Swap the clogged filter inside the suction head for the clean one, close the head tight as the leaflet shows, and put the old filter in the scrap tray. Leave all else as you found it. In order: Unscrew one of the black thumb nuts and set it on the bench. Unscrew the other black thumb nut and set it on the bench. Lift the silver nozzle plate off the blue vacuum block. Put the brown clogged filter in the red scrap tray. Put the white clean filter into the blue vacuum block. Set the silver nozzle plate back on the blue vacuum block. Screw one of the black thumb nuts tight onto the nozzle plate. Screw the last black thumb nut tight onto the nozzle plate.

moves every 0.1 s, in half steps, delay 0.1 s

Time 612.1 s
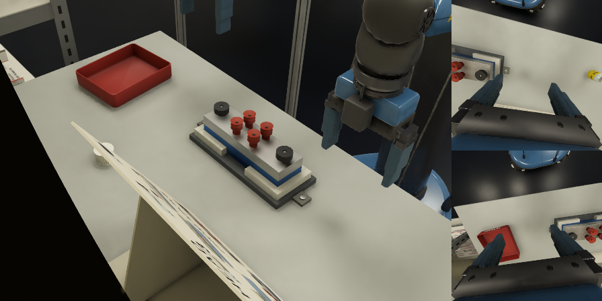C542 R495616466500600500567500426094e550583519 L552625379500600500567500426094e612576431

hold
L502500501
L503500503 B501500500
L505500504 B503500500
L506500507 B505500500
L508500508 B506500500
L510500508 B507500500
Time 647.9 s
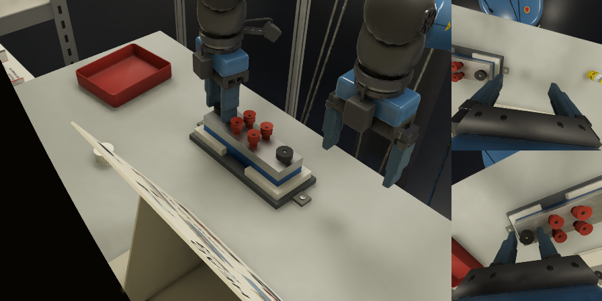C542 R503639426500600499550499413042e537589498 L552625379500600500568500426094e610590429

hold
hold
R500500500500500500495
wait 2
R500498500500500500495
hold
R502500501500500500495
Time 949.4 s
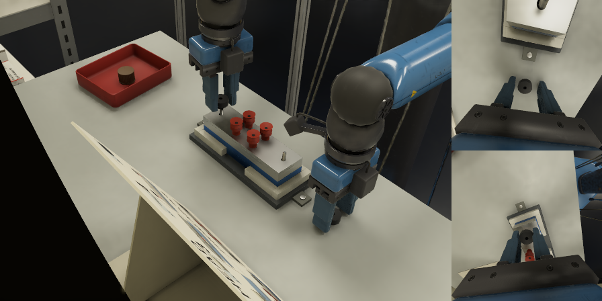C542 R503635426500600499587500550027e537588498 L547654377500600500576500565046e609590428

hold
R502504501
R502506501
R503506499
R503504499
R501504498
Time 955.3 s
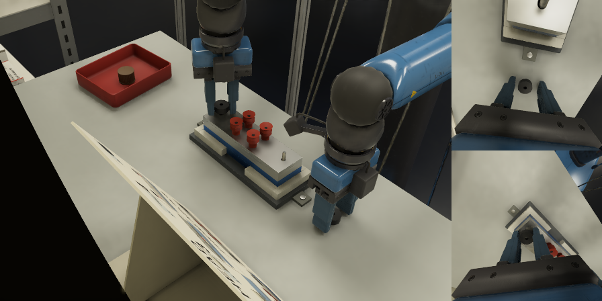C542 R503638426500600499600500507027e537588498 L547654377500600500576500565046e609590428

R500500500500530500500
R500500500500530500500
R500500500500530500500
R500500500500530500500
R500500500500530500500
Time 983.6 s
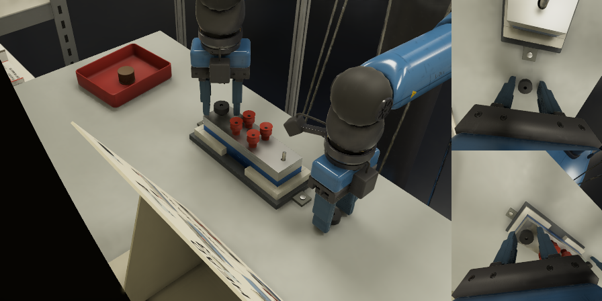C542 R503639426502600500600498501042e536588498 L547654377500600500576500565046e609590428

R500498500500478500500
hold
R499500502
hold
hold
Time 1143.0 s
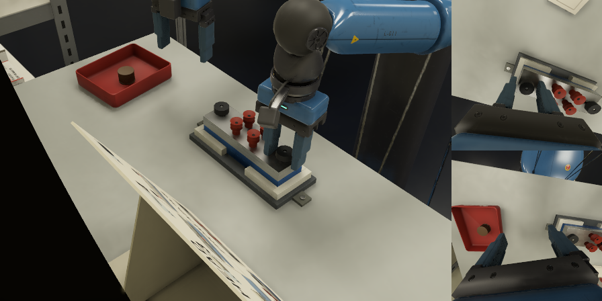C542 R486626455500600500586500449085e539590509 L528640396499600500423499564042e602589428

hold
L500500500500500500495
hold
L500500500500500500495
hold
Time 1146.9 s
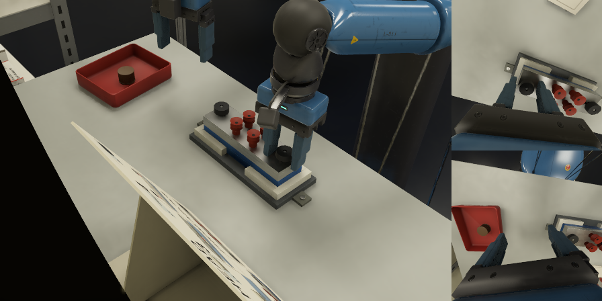C542 R486626455500600500586500449085e539590509 L528640396499600500423499564042e602589428

L500500500500446500500
L502500501500440500500
L502500501502440501500
L500500500502440501500
L500498500501440498500
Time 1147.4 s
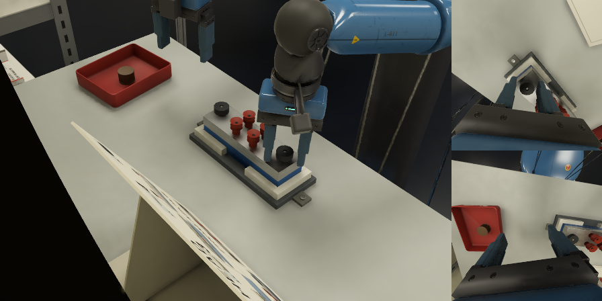C542 R486626455500600500586500449085e539590509 L528640396498600500402498520042e602589428

L500498500501440498500
L500500500500440500500
L500500500500440500500
L499500502502440501500
L499500502502440501500
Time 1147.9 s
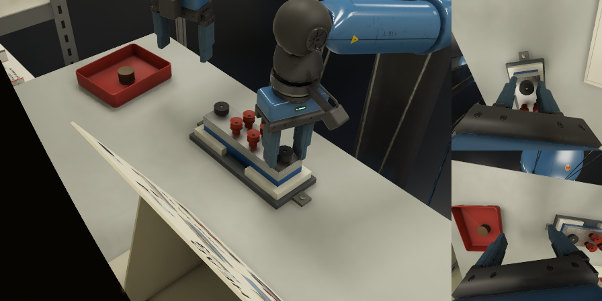C542 R486626455500600500586500449085e539590509 L528640396499600500410499457042e602589428

L500500500501440498500
L500498500501440498500
L500498500500442500500
L500500500500442500500
L500500500502440501500
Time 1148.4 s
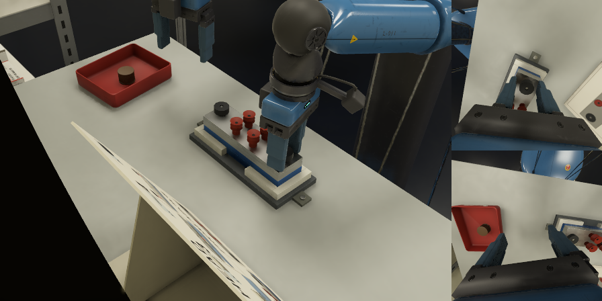C542 R486626455500600500586500449085e539590509 L528640396499600500447499415042e602589428

L500500500502440501500
L501500498500440500500
L501500498501440498500
L500498500503440499500
L500498500502440501500
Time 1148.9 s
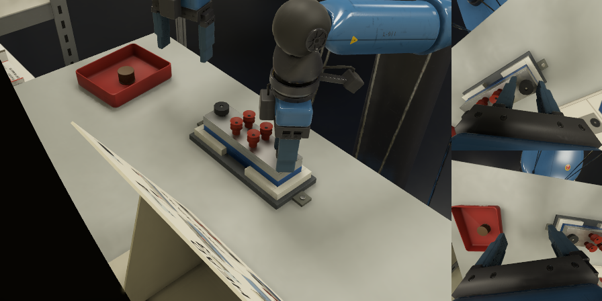C542 R486626455500600500586500449085e539590509 L528640396499600500497500400042e602589428

L502500501500440500500
L501500503500440500500
L499500502500440500500
L500500500500442500500
L500498500503442499500
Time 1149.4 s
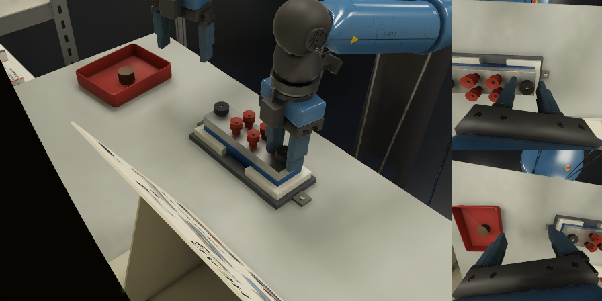C542 R486626455500600500586500449085e539590509 L528640396499600500558501418042e602589428

L500498500503454499500
L500500500500478500500
hold
hold
hold
hold
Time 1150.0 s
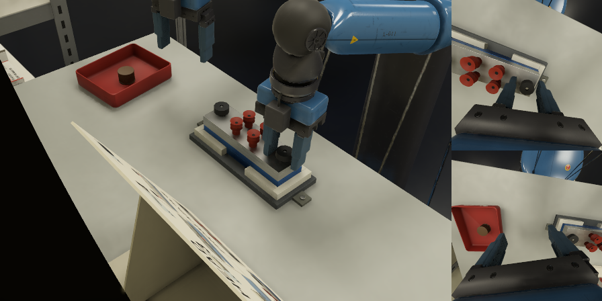C542 R486626455500600500586500449085e539590509 L528640397499600501577501436042e602589428

L501500498
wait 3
L502498501500500500495
hold
hold
L500500500500500500495
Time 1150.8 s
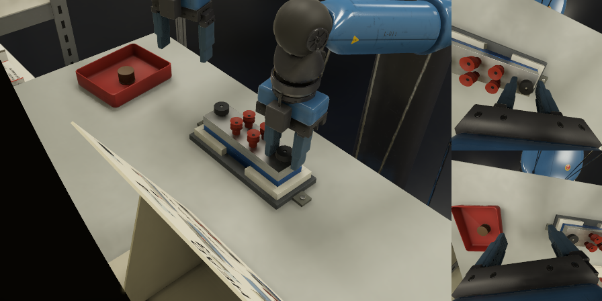C542 R486626455500600500586500449085e539590509 L529640396499600501577501436039e602589428

hold
L500500500500500500495
hold
L500500500500500500495
hold
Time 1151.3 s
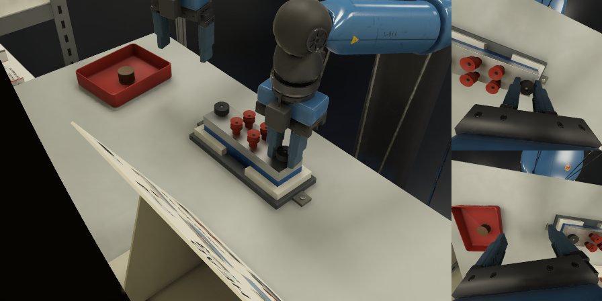C542 R486626455500600500586500449085e539590509 L529640396499600501577501436028e602589428

hold
hold
hold
L500500500500500500505
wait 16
L500500500500506500500
L500500500500518500500
L500500500500528500500
L500500500500530500500
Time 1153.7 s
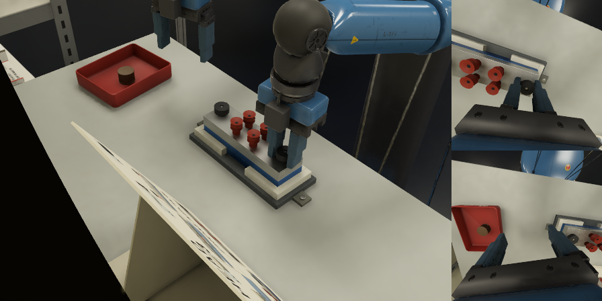C542 R486626455500600500586500449085e539590509 L528640396499600501573501431027e602589428

L500500500500530500500
L500500500499530502500
L500500500499530502500
L500500500500530500500
L500500500498530499500
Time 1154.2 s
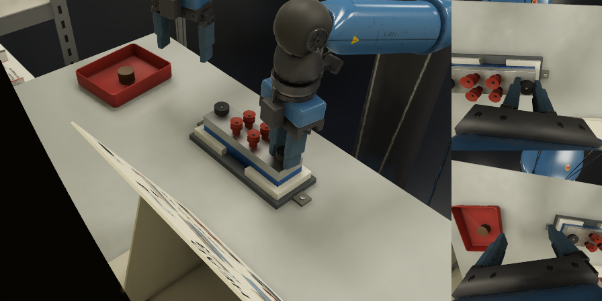C542 R486626455500600500586500449085e539590509 L528640396499600501550501413027e602589428

L500500500498530499500
L500500500500530500500
L500500500500530500500
L500500500500530500500
L500500500500530500500
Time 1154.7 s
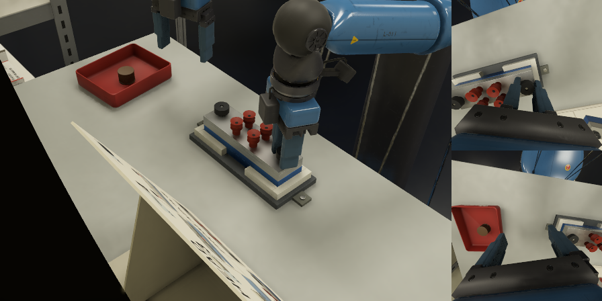C542 R486626455500600500586500449085e539590509 L528640396499600501523501403027e602589428

L500500500499530502500
L500500500499530502500
L500500500498530499500
L500500500498528499500
L500500500500522500500
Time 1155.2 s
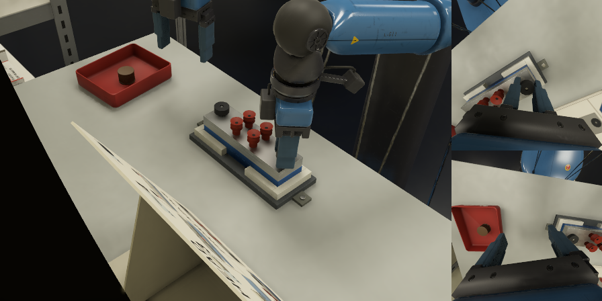C542 R486626455500600500586500449085e539590509 L528640396499600501494501400027e602589428

hold
hold
L500500500500506500500
L500500500499528502500
L500500500499554502500
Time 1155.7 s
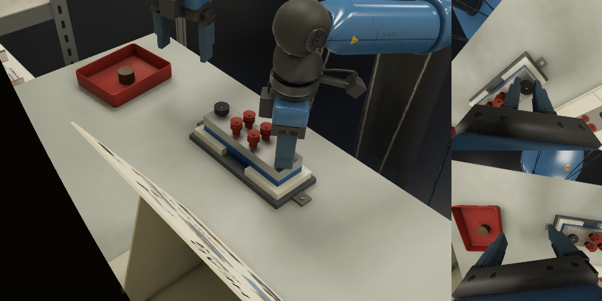C542 R486626455500600500586500449085e539590509 L528640396499600501482501402027e602589428

L500500500497564501500
L500500500497566501500
L500500500497566501500
L500500500497566501500
L500500500497566501500
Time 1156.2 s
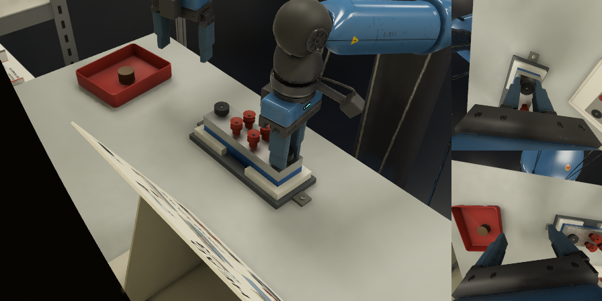C542 R486626455500600500586500449085e539590509 L528640396499600501431500428027e602589428

L500500500499566502500
L500500500499566502500
L500500500497566501500
L500500500497566501500
L500500500499566502500
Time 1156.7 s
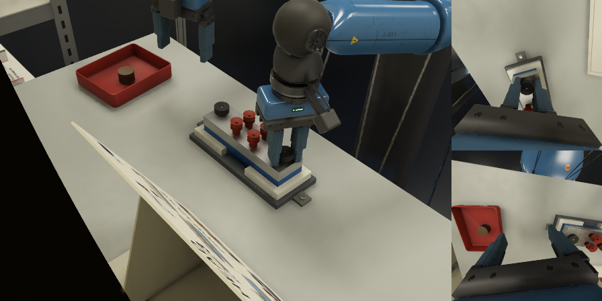C542 R486626455500600500586500449085e539590509 L528640396499600500401499484027e602589428

L500500500499566502500
L500500500499566502500
L500500500499560502500
L500500500499538502500
hold
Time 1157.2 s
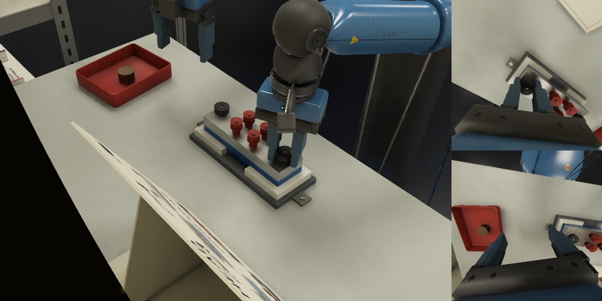C542 R486626455500600500586500449085e539590509 L528640396499600500410499544027e602589428

hold
L500500500500500500515
hold
hold
hold
hold
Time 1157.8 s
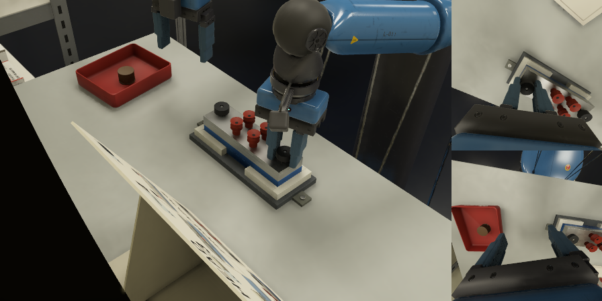C542 R486626455500600500586500449085e539590509 L528640396499600500413499549035e602589428

hold
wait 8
L500498500500486500500
L500498500500462500500
L500500500500446500500
L502500501500440500500
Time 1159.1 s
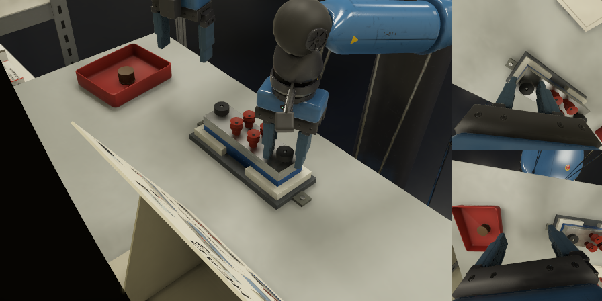C542 R486626455500600500586500449085e539590509 L528640396499600500407499537042e602589428

L502500501502440501500
L500500500503440499500
L500500500501440498500
L500498500500440500500
L500500500500440500500
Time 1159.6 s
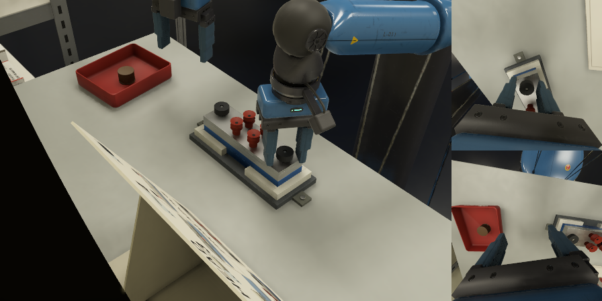C542 R486626455500600500586500449085e539590509 L528640396499600500402499480042e602589428

L500500500500440500500
L499498502502440501500
L499498502502440501500
L500500500501440498500
L500500500501440498500
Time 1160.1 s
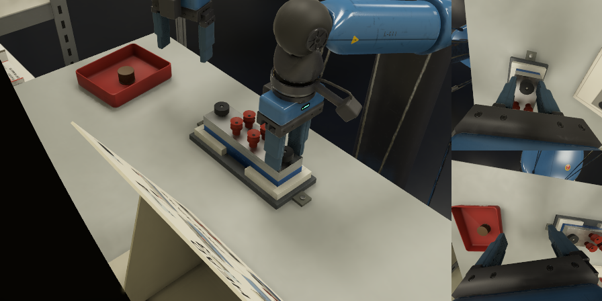C542 R486626455500600500586500449085e539590509 L528640397499600501430499429042e602589428

L500500500500440500500
L502500501500442500500
L502500501502442501500
L500500500502440501500
L501498498500440500500
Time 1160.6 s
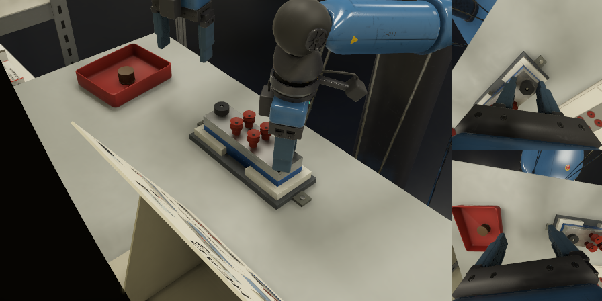C542 R486626455500600500586500449085e539590509 L529640397499600501480500402042e602589428

L501498498501440498500
L500500500503440499500
L500500500502440501500
L502500501500440500500
L500500500500440500500
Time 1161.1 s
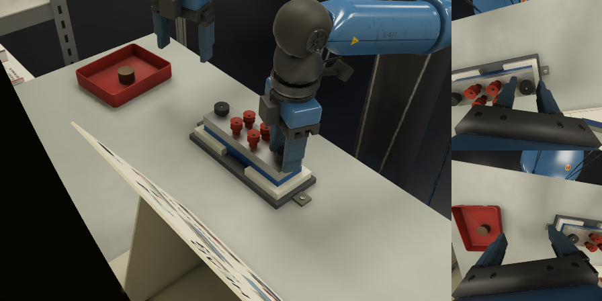C542 R486626455500600500586500449085e539590509 L529640396499600501537502407042e602589428

L499500502500440500500
L499498502500440500500
L500498500502440501500
L500500500502454501500
hold
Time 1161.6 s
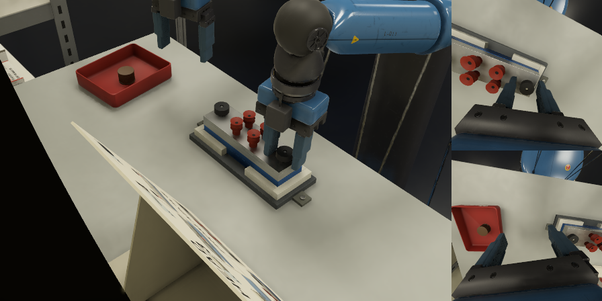C542 R486626455500600500586500449085e539590509 L528640397498600500579501438042e602589428

L500500500500496500500
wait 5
L500498500500500500495
hold
L500500500
hold
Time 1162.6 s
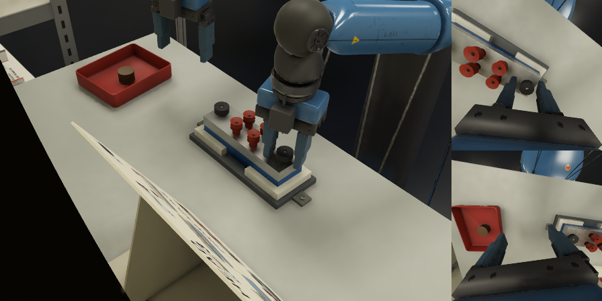C542 R486626455500600500586500449085e539590509 L528640397498600501587502451042e602589428

L500500500500500500495
hold
L500500500500500500495
hold
L500498500500500500495
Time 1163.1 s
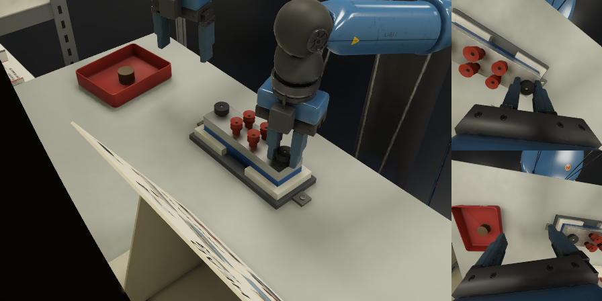C542 R486626455500600500586500449085e539590509 L528640396498600501587502451028e602589428

hold
hold
hold
L500500500500500500505
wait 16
L500500500500518500500
L500500500498550499500
L500500500498572499500
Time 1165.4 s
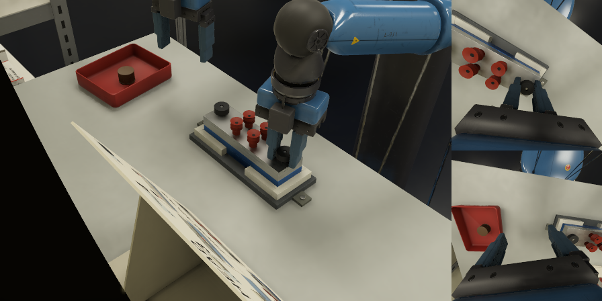C542 R486626455500600500586500449085e539590509 L528640396498600501584502446027e602589428

L500500500498578499500
L500500500498576499500
L500500500497576501500
L500500500497578501500
L500500500498578499500
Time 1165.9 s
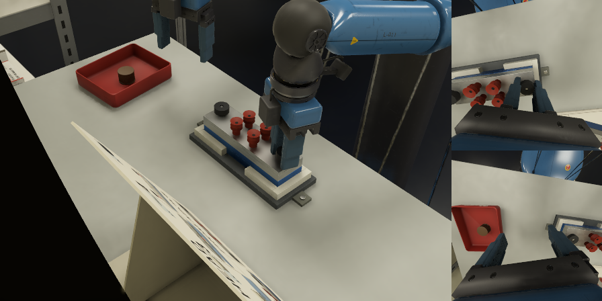C542 R486626455500600500586500449085e539590509 L528640396499600501528501404027e602589428

L500500500498578499500
L500500500499578502500
L500500500499576502500
L500500500497576501500
L500500500497578501500
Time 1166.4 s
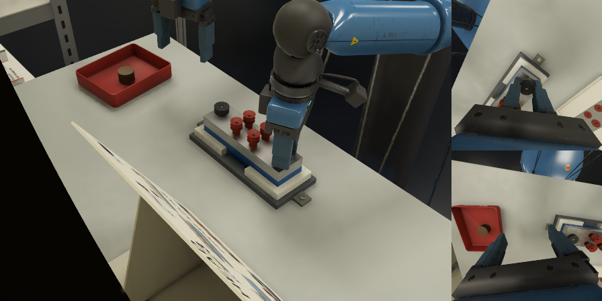C542 R486626455500600500586500449085e539590509 L528640396499600501455501411027e602589428

L500500500497578501500
L500500500497578501500
L500500500497566501500
L500500500500546500500
L500500500500532500500
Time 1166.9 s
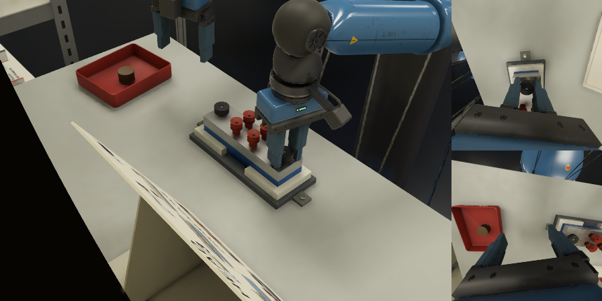C542 R486626455500600500586500449085e539590509 L528640396499600500408499461027e602589428

L500500500499528502500
L500500500499526502500
L500500500500526500500
L502500501500528500500
L502498501500528500500
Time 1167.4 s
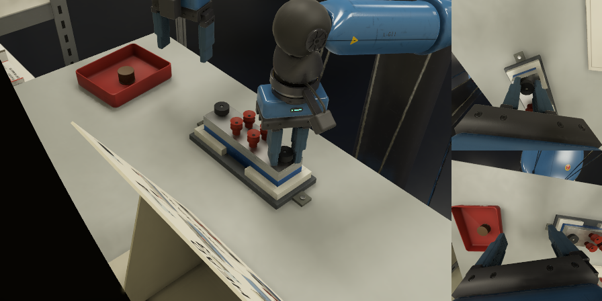C542 R486626455500600500586500449085e539590509 L528640396499600500401499487027e602589428

L500498500500526500500
L500500500500490500500
hold
hold
hold
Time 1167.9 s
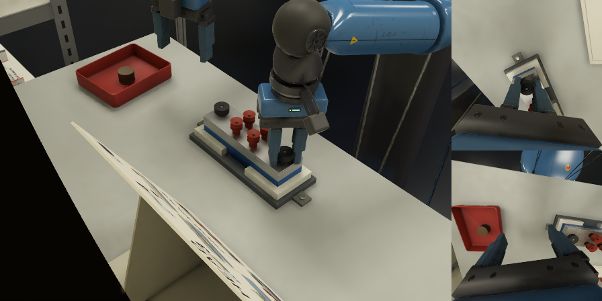C542 R486626455500600500586500449085e539590509 L528640396499600501400499494027e602589428

hold
L500500500500500500516
hold
hold
hold
hold
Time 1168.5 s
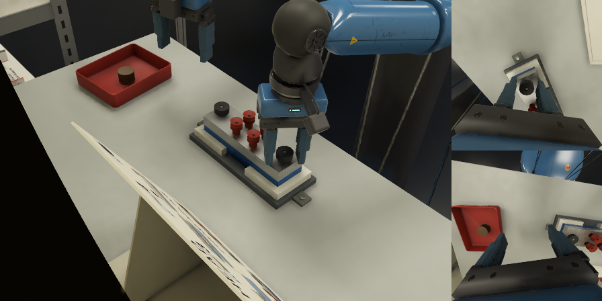C542 R486626455500600500586500449085e539590509 L528640396499600501400499494043e602589428

hold
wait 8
L500500500500486500500
L500500500500462500500
L500500500500446500500
L501500503502440501500
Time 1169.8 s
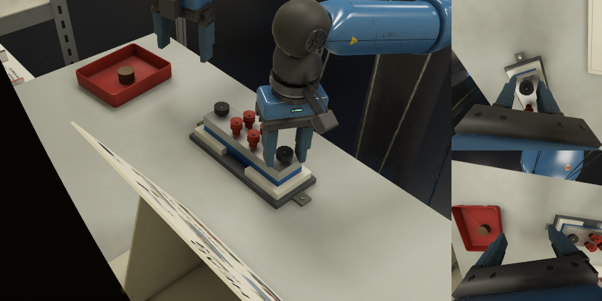C542 R486626455500600500586500449085e539590509 L528640396499600500403499475043e602589428

L501500503502440501500
L500500500501440498500
L499500502501454498500
L499500502500478500500
hold
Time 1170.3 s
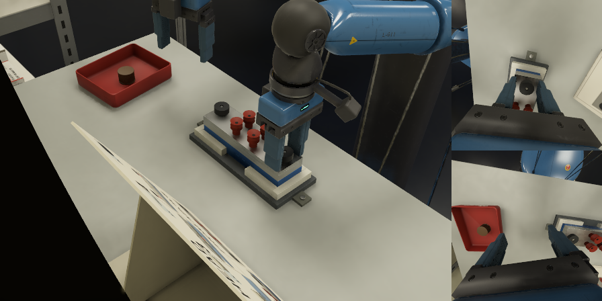C542 R486626455500600500586500449085e539590509 L528640396499600501426500433043e602589428

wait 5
L500500500500500500460
L500498500500500500460
L500498500500500500460
L500500500
hold
L500500500500500500467
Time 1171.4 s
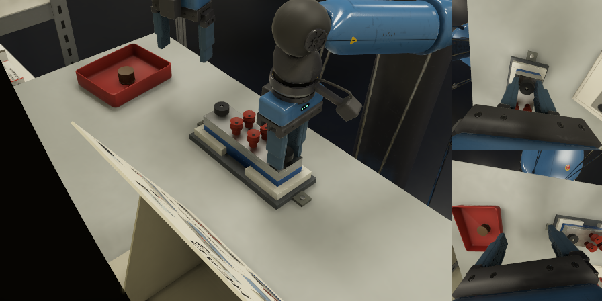C542 R486626455500600500586500449085e539590509 L528640396499600501428500431027e602589428

hold
hold
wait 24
L502500501500506500500
L502500501500514500500
L500500500500520500500
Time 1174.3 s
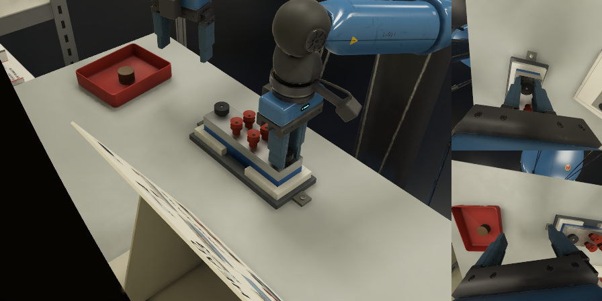C542 R486626455500600500586500449085e539590509 L528640396499600501425500433025e602589428

L500500500500520500500
L500500500500522500500
L500500500500522500500
L500500500500518500500
L500500500500514500500
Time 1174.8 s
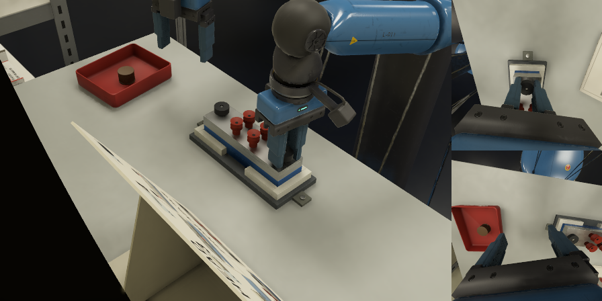C542 R486626455500600500586500449085e539590509 L528640396500600501414500448025e602589428

L500500500500510500500
L500500500500508500500
L500500500499508502500
L500500500500510500500
L500500500500510500500
